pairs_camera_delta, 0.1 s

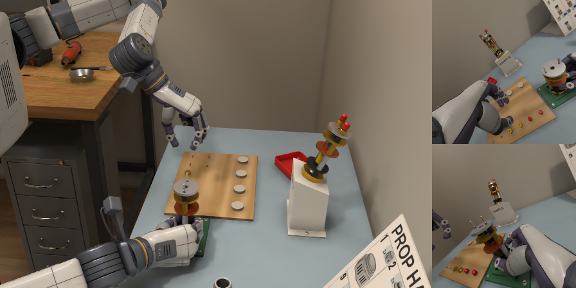R -60 160 949, 15 -15 98, 99 -4 -16, 7, tips 22 31 124, 17 63 125, 6 43 72, -10 40 64, -21 39 58. L -70 -4 1038, 2 87 49, -99 -4 11, 27, tips 15 -25 124, 24 -67 125, 6 -68 125, -10 -40 66, -21 -39 59. Base. Camera 1475, 1 -87 -50

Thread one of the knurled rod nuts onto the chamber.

R: position x=-1 y=+11 z=+7 rotation rx=-0.9 ry=-0.7 rz=+0.8 grip=+1 thumb thumb_x=-7 thumb_y=-1 thumb_z=+0 index index_x=-2 index_y=+0 index_z=+0 middle middle_x=+0 middle_y=+0 middle_z=+0 ring ring_x=+0 ring_y=+0 ring_z=+0 little little_x=+0 little_y=+0 little_z=-1 | L: position x=+0 y=+11 z=+55 rotation rx=+0.2 ry=-0.1 rz=+0.2 grip=-5 thumb thumb_x=+1 thumb_y=-4 thumb_z=-1 index index_x=+0 index_y=+6 index_z=-1 middle middle_x=+0 middle_y=+5 middle_z=-1 ring ring_x=+0 ring_y=+0 ring_z=-1 little little_x=+0 little_y=-1 little_z=-1 | base forward=+0 left=+0 turn_left=+0.0
